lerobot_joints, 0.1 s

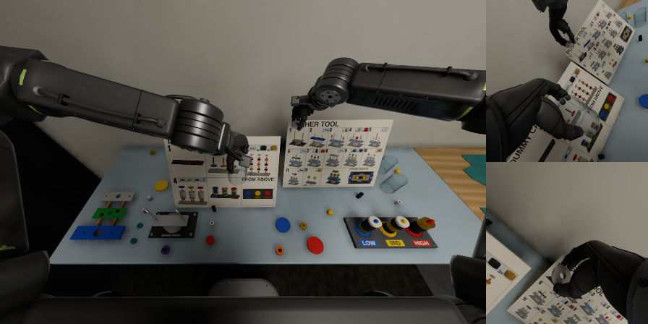R joints 114 47 -111 105 72 -62 63, 578 -184 320, 0 0 -100, 100 3 0, 31, tips 13 15 104, 20 59 105, 5 59 105, -9 36 47, -18 35 43. L joints 119 32 -107 132 69 -64 83, 410 14 319, 0 0 -100, -90 43 0, 52, tips 12 -6 105, 20 -71 106, 5 -71 105, -9 -36 47, -19 -35 43. Torso joints 836. Base. Head 0 50. Camera 131 -1 652, 64 0 -77, 0 -100 0
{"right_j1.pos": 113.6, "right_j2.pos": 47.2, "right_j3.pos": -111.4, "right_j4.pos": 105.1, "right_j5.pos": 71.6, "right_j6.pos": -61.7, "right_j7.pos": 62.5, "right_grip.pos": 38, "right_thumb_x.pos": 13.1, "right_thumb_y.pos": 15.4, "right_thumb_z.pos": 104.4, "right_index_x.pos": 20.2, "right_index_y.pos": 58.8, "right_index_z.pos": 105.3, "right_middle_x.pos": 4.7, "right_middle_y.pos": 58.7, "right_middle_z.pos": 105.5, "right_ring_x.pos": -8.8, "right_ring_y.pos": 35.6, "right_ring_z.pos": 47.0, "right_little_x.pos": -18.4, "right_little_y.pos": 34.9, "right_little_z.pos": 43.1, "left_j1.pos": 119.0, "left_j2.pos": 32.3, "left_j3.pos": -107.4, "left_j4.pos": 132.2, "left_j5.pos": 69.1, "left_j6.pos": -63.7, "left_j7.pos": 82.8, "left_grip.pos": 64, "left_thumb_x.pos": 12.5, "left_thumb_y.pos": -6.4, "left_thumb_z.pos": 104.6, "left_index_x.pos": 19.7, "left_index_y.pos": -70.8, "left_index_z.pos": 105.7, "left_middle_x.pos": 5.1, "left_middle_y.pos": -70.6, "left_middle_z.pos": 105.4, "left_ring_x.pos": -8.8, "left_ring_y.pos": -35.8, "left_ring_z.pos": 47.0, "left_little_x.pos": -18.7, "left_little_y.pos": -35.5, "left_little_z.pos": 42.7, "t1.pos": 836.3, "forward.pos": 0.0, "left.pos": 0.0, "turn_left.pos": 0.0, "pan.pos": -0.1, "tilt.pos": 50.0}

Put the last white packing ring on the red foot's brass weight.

{"right_j1.pos": 113.6, "right_j2.pos": 47.2, "right_j3.pos": -111.4, "right_j4.pos": 104.9, "right_j5.pos": 71.6, "right_j6.pos": -61.7, "right_j7.pos": 62.4, "right_grip.pos": 20, "right_thumb_x.pos": 14.4, "right_thumb_y.pos": 31.2, "right_thumb_z.pos": 101.4, "right_index_x.pos": 19.1, "right_index_y.pos": 51.1, "right_index_z.pos": 104.2, "right_middle_x.pos": 4.8, "right_middle_y.pos": 51.6, "right_middle_z.pos": 102.9, "right_ring_x.pos": -8.9, "right_ring_y.pos": 35.8, "right_ring_z.pos": 46.7, "right_little_x.pos": -17.9, "right_little_y.pos": 34.5, "right_little_z.pos": 43.1, "left_j1.pos": 119.0, "left_j2.pos": 32.3, "left_j3.pos": -107.5, "left_j4.pos": 132.1, "left_j5.pos": 69.1, "left_j6.pos": -63.7, "left_j7.pos": 82.7, "left_grip.pos": 46, "left_thumb_x.pos": 13.7, "left_thumb_y.pos": -22.4, "left_thumb_z.pos": 103.6, "left_index_x.pos": 18.9, "left_index_y.pos": -63.6, "left_index_z.pos": 105.5, "left_middle_x.pos": 5.2, "left_middle_y.pos": -62.3, "left_middle_z.pos": 104.3, "left_ring_x.pos": -9.0, "left_ring_y.pos": -36.0, "left_ring_z.pos": 47.0, "left_little_x.pos": -18.4, "left_little_y.pos": -35.5, "left_little_z.pos": 42.7, "t1.pos": 836.3, "forward.pos": -11.3, "left.pos": -59.9, "turn_left.pos": -0.1, "pan.pos": 0.0, "tilt.pos": 50.0}
